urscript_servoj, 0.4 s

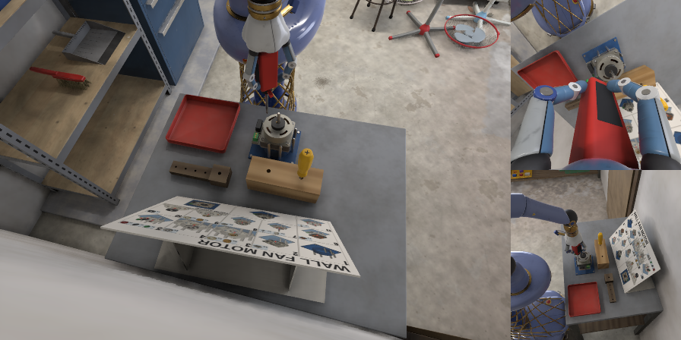R joints -9 8 11 125 -1 46 -14, 390 118 241, 2 2 -100, 82 57 3, 38, tips 0 -23 145, 22 14 145, -29 14 145. Torso joints 594. Base. Camera 830 219 688, -41 -14 -90, -23 97 -5
servoj([-0.1632, 0.1316, 0.1833, 2.1810, -0.0168, 0.8008, -0.2480])
rq_move(187)
set_thumb([0.000, -0.023, 0.145])
set_index([0.022, 0.014, 0.145])
set_middle([-0.029, 0.014, 0.145])
set_torso([0.594])
set_base([0.000, 0.000, 0.0000])

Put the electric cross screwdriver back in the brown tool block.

servoj([-0.1571, 0.2521, 0.1264, 1.9870, -0.0345, 0.8658, -0.0597])
rq_move(214)
set_thumb([-0.002, -0.008, 0.138])
set_index([-0.014, 0.004, 0.123])
set_middle([0.016, 0.000, 0.116])
set_base([0.000, 0.000, 0.0001])
